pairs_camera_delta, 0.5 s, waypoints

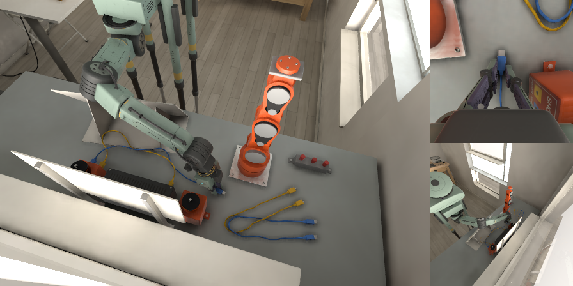R 0 168 874, 20 58 79, -37 79 -48, 15. Base. Camera 860, 3 -51 -86

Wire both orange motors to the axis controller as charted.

position x=-40 y=-37 z=-32 rotation rx=-1.6 ry=+8.8 rz=+13.3 grip=-15
